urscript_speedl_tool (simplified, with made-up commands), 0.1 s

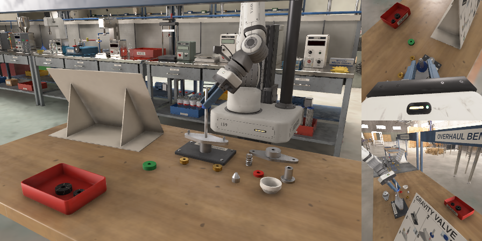R 78 240 909, -67 73 -11, -17 0 99, 29. Base. Camera 420, 0 31 95, 100 1 0

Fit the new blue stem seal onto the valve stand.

speedl(in_tool([-0.016, 0.000, 0.018, 0.00, 0.00, 0.00]), a=5)
rq_move(194)
set_base([0.000, 0.000, 0.00])
